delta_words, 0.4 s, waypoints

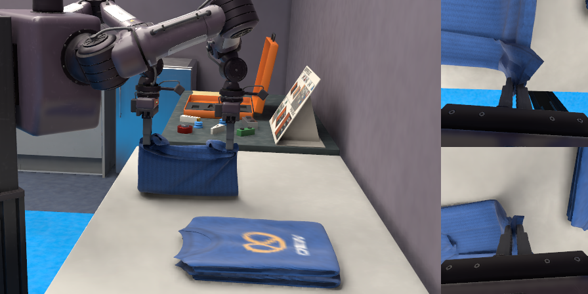R 44 412 1590, 0 100 -8, -3 -8 -100, 8. L -186 411 1597, 0 100 -8, -3 -8 -100, 5. Base. Camera 1387, 1 26 97, 100 -4 0

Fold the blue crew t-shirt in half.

R down 1 away 5 tipaway 0 close 3 L down 1 away 5 tipaway 0 close 5 B564566500
